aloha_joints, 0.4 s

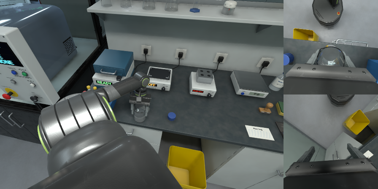R joints 49 11 68 14 -116 8, 642 -233 218, 0 0 -100, 0 100 0, 110. L joints 1 49 85 60 -99 43, 360 497 70, -18 -19 -96, -72 69 0, 68. Torso joints 906. Camera 101 71 738, 38 58 -72, 84 -54 0
[0.018, 0.862, 1.479, 1.041, -1.722, 0.756, 0.62, 0.853, 0.200, 1.193, 0.241, -2.023, 0.146, 1.00, 0.906]

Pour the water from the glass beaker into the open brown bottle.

[0.012, 0.890, 1.513, 1.075, -1.736, 0.782, 0.53, 0.852, 0.201, 1.193, 0.242, -2.022, 0.145, 1.00, 0.906]
